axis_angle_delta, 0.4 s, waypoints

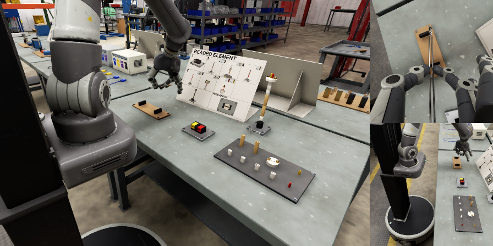R 470 269 157, -3 46 -89, 95 -27 -17, 4, tips 0 -15 175, 30 100 175, 0 12 177, -30 96 176. Camera -52 -535 504, 56 66 -50, 77 -64 2

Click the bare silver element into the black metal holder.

position: 1.3 -6.2 3.3; rotation: -0.64 0.50 -0.58 27.7; gripper: 0.0; thumb: 0.0 1.7 -0.8; index: 0.0 0.0 0.0; middle: 0.0 -2.7 -1.4; ring: 0.0 0.0 0.0
